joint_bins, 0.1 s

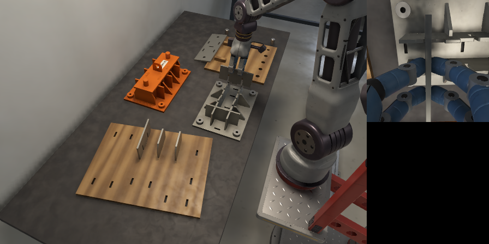R joints 40 10 120 1 50 -130, 620 -273 154, 0 1 -100, 1 100 1, 0, tips 18 -7 146, 18 8 147, -18 8 146, -18 -8 146. Torso joints 380. Base. Camera 468 618 840, 26 -60 -75, -92 -40 0

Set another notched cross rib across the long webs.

129 129 127 129 129 127 0 128 128 128 128 128 128 128 128 128 128 128 128 128 128 128 128
